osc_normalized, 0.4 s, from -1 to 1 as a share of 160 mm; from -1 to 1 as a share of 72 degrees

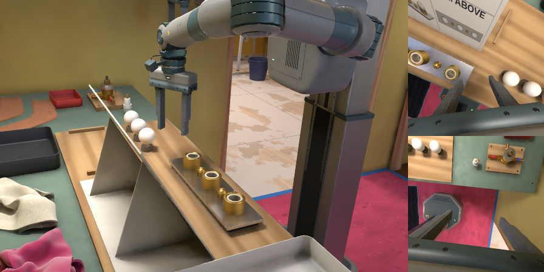R 335 -458 302, 0 0 -100, 0 -100 0, 128. L 529 61 125, -1 1 -100, 60 -80 -1, 70. Base. Camera 894 1105 567, -37 -84 -39, -92 39 4

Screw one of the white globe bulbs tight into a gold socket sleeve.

[0.001, -0.002, -0.001, 0.000, 0.000, 0.000, -1.00, 0.199, -0.464, 0.003, -0.001, -0.002, 0.039, -0.09, 0.000, 0.000, 0.000]
